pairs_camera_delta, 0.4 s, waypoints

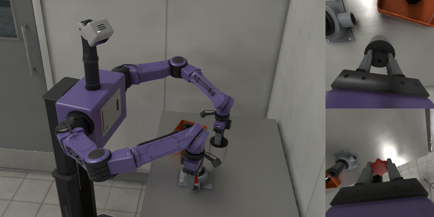R 110 268 1411, -2 84 55, -39 50 -77, 42. L 271 148 1833, -2 84 55, 37 -50 78, 42. Base. Camera 1238, 2 -84 -55

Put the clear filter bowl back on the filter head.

R: position x=+0 y=+0 z=+0 grip=-10 | L: position x=-7 y=-109 z=-87 grip=-10 | base forward=+0 left=+0 turn_left=+0.0
